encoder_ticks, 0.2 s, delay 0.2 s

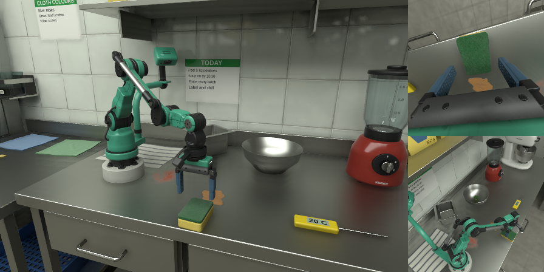R joints 27 33 123 0 90 -113, 336 -171 82, 0 0 -100, -100 7 0, 76. Camera 525 -696 402, -29 91 -30, 95 30 0
2355,2428,3452,2050,3071,763,76

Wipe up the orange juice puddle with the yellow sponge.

2356,2457,3497,2049,3071,757,76
